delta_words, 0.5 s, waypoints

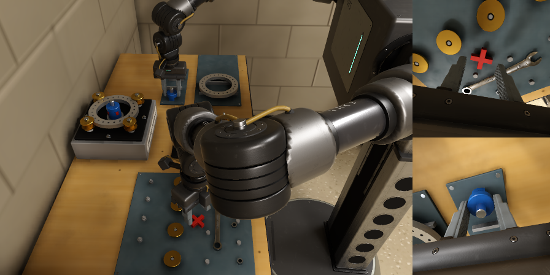R -126 703 1001, 0 100 0, -100 0 7, 39. L -22 682 463, 0 100 0, 70 0 71, 48. Base. Camera 727, 0 68 73, 100 0 0

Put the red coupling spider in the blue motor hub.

R right 0 close 39 L right 1 down 27 away 1 tipaway 0
